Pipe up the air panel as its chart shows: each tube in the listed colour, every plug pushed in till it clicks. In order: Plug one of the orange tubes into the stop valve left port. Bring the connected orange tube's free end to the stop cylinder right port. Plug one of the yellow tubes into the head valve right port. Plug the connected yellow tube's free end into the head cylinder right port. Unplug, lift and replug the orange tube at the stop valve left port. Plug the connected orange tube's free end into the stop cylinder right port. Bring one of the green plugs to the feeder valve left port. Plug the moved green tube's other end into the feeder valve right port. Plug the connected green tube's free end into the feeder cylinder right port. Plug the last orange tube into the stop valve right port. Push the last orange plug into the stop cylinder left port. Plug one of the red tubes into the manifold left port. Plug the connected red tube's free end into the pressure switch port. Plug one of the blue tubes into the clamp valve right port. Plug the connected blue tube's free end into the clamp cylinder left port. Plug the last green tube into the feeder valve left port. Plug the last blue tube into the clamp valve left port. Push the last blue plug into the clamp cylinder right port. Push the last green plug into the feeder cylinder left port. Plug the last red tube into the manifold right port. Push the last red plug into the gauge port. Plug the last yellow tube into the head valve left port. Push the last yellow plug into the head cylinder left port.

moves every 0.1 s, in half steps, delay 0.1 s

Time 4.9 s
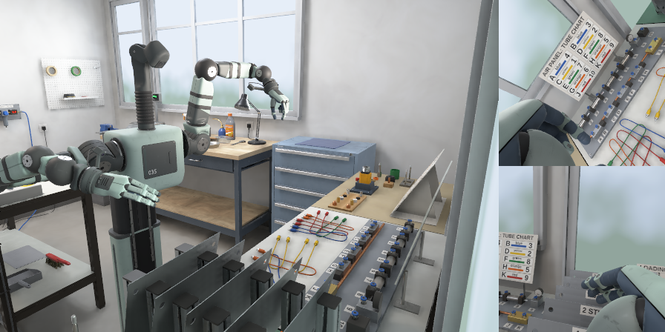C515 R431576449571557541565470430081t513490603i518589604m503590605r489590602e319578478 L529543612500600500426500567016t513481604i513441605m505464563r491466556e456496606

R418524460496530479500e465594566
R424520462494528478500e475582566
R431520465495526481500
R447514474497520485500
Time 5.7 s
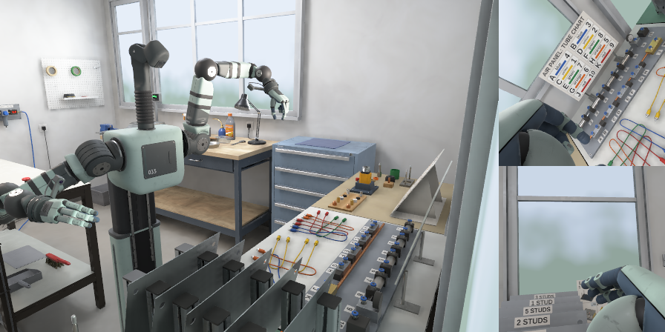C515 R409581436590541516535455418081t513490603i518589604m503590605r489590602e312599495 L529543612500600500426500567016t513481604i513441605m505464563r491466556e456496606

hold
hold
R498498506 L498498506
R498496506 L497498508
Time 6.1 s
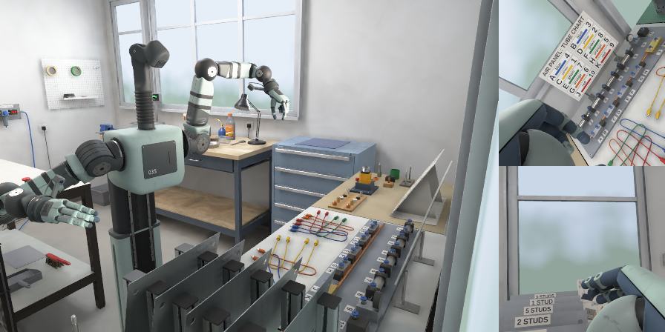C515 R409581436590541516535455418081t513490603i518589604m503590605r489590602e312599496 L529543612500600500426500567016t513481604i513441605m505464563r491466556e456496606

L498500506
hold
hold
hold
B504501497
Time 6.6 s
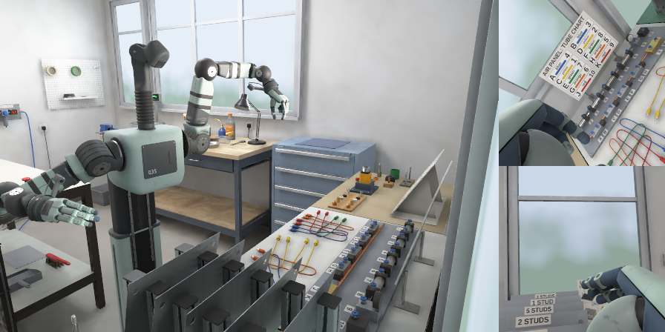C515 R409581436590541516535455418081t513490603i518589604m503590605r489590602e312599496 L529543613500600500426500567016t513481604i513441605m505464563r491466556e456496606

B515504490
B529507482
B540509475
B546510470
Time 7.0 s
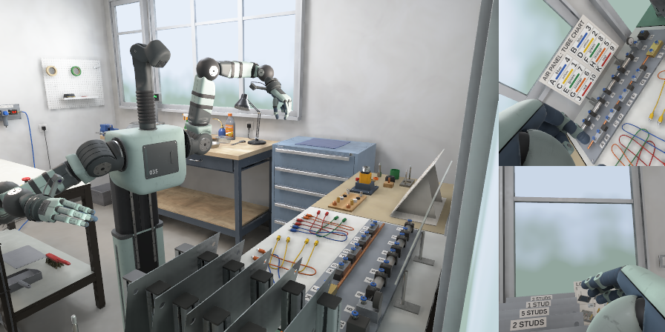C515 R408580434591540513532454417081t513490603i518589604m503590605r489590602e315599495 L533543607501600500428501569016t513481604i513441605m505464563r491466556e462496601

B547511469
B543510472
B533508479
B520504487
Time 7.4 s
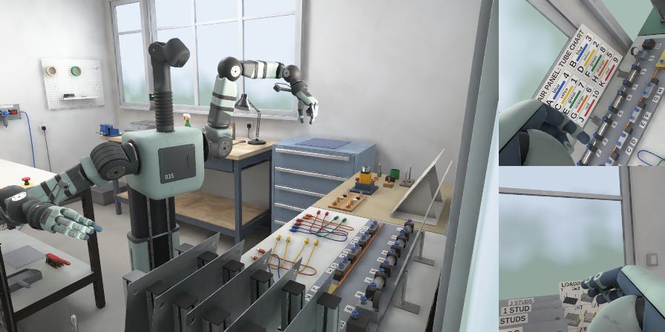C515 R416581420591541505525455414081t513490603i518589604m503590605r489590602e327599491 L558544579500600501435499576016t513481604i513441605m505464563r491466556e484496582

hold
hold
hold
hold
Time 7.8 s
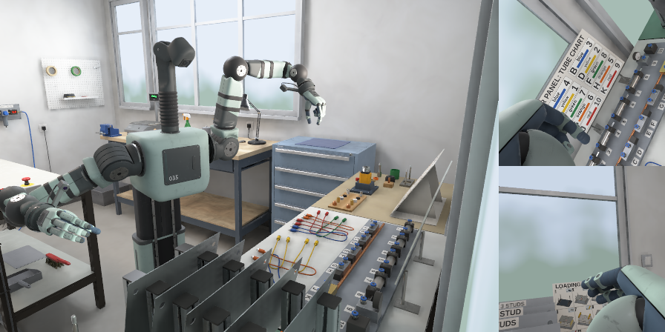C515 R415581419591541503523455414081t513490603i518589604m503590605r489590602e327599491 L559543576500600500436500577016t513481604i513441605m505464563r491466556e485495580

hold
hold
hold
hold
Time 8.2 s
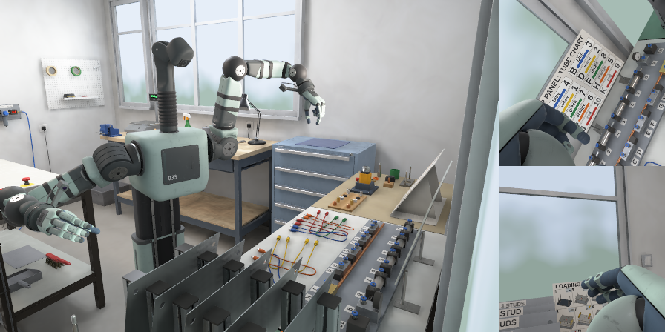C515 R415581418591541503523455414081t513490603i518589604m503590605r489590602e327599491 L559544576500600500436500577016t513481604i513441605m505464563r491466556e485496580

hold
hold
L502502501
L505508496502502501500
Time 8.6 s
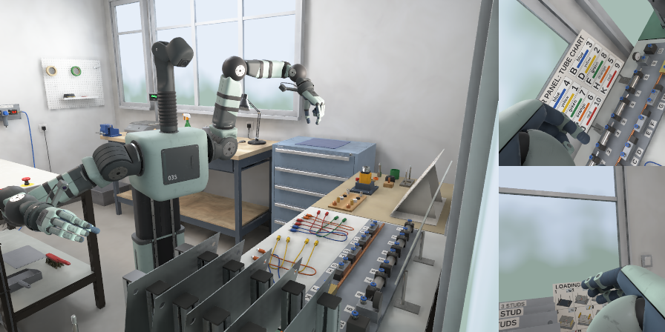C515 R415581419591541503523455414081t513490603i518589604m503590605r489590602e327599491 L558543576500600500436500577016t513481604i513441605m505464563r491466556e485496580

L508518493505506504500
L510532487507510508500e520504497
L514548478510514510500e527506498
L515564471512518514500e536510492
